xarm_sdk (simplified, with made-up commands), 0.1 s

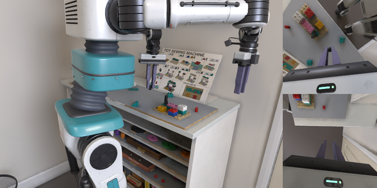R 576 -242 153, -1 0 -100, 99 17 0, 26. L 334 92 109, -1 1 -100, -95 31 1, 14. Base. Camera -243 -771 395, 50 81 -30, 86 -51 5
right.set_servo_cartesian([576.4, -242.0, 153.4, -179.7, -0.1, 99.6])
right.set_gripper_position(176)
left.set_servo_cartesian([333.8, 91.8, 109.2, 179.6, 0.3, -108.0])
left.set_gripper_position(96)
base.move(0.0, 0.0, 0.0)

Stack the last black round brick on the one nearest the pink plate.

right.set_servo_cartesian([576.4, -242.1, 153.4, -179.7, -0.2, 99.6])
left.set_servo_cartesian([349.8, 44.2, 116.2, 179.8, -0.2, -114.5])
left.set_gripper_position(3)
